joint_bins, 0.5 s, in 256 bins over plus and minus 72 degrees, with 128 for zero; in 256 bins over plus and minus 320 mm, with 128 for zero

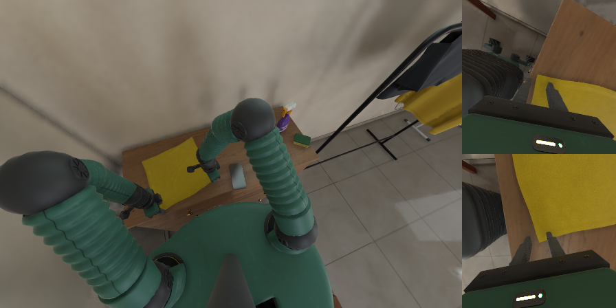R joints -13 41 17 119 -29 25 -50, 393 -26 38, 0 -1 -100, 98 21 0, 38. L joints 4 32 -8 140 31 9 61, 332 252 38, 0 -1 -100, 98 20 0, 38. Torso joints 717. Base. Head -20 62. Camera 95 -21 826, 45 -16 -88, -34 -94 0

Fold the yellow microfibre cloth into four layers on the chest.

127 130 126 129 127 125 129 88 132 131 131 128 129 125 127 81 128 128 128 128 128 128
